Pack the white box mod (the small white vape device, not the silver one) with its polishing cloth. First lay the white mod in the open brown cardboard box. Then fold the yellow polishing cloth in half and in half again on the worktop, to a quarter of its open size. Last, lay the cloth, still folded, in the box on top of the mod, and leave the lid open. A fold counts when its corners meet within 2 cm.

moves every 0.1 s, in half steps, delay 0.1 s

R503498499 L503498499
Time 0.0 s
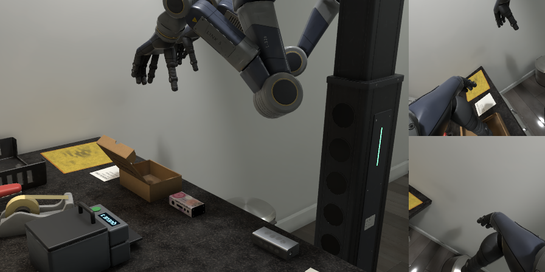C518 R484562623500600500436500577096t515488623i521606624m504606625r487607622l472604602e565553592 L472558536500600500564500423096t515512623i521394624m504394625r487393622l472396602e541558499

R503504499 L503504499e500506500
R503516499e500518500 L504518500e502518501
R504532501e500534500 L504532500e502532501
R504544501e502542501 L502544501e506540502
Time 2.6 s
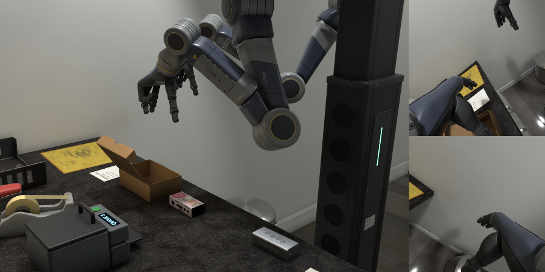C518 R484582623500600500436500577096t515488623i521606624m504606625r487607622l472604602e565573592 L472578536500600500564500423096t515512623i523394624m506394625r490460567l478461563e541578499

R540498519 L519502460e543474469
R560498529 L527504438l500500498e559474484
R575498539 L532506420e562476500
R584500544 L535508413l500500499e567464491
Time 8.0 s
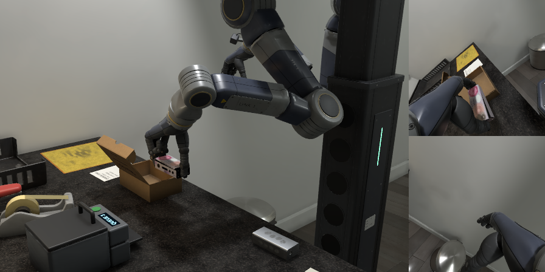C518 R527582646500600500436500577096t515488623i521606624m504606625r487607622l472604602e590584596 L477599499501600500564500423079t516498624i523404625m506404625r490458556l478459551e559571498

L452504561
L462510550
L478518530
L491522512
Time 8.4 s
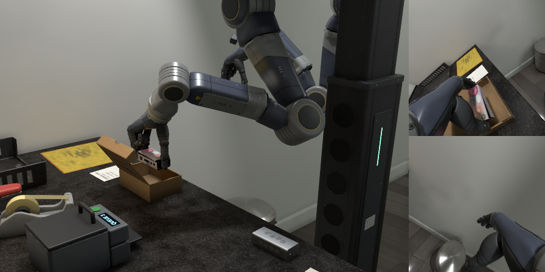C518 R526582646500600500436500577096t515488623i521606624m504606625r487607622l472604602e590584596 L467601512501600500564500423079t516498625i523404626m506404625r490457556l478459551e552574499

L501514503
L503502499499500502500
hold
L503498499
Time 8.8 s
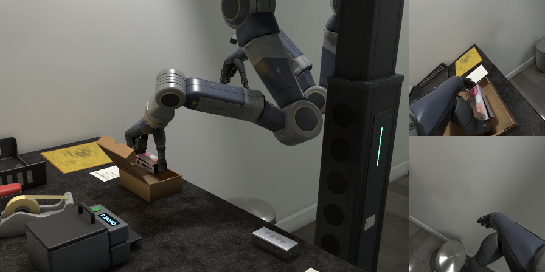C518 R527582646500600500436500577096t515488623i521606624m504606625r487607622l472604602e590584596 L467604512500600500564500423079t516498625i523404626m506404625r490457556l478459551e553575499

L503500499
L502516501
L502532501
L502540501
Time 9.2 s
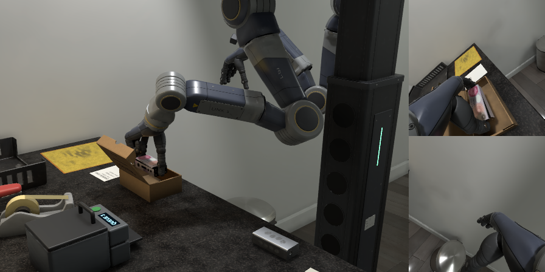C518 R527582646500600500436500577096t515488623i521606624m504606625r487607622l472604602e590584596 L467608512500600500564500423079t516498625i523404626m506404625r490457556l478459551e554574500

L501542503
L499538502
L500530500t500476499i500509501m500514499
L502516501t500492500i500503500m500505500
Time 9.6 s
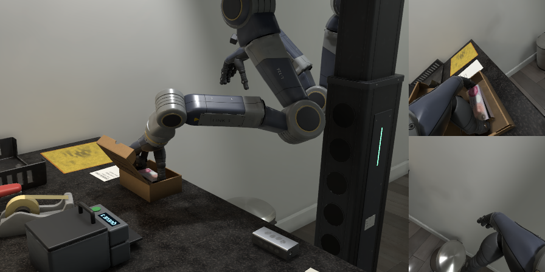C518 R527582646500600500436500577096t515488623i521606624m504606625r487607622l472604602e590584596 L466617513500600500564500423080t516498624i523404625m506404625r490457556l478459551e555575502

Lt500501500i500499500m500499500
Lt500502500i500498500m500497500
Lt500502500i500496500m500496500
Lt500502500i500496500m500496500
